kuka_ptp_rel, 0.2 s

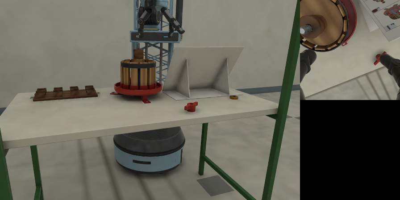R joints 8 26 27 110 -15 48 -64, 646 146 1067, -1 1 -100, -1 100 1, 116, tips 0 -74 176, 30 125 157, 0 66 178, -30 122 160. Torso joints 554. Base. Camera 1792 331 1063, -95 -17 -28, -19 98 2

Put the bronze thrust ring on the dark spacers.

PTP_REL {A1 -6.91, A2 1.46, A3 -3.41, A4 -3.50, A5 1.47, A6 1.26, A7 16.78}
GRIP(100.3)
SET_thumb({thumb_x 0.0, thumb_y 5.0, thumb_z 0.1})
SET_middle({middle_x 0.0, middle_y -6.8, middle_z 0.0})
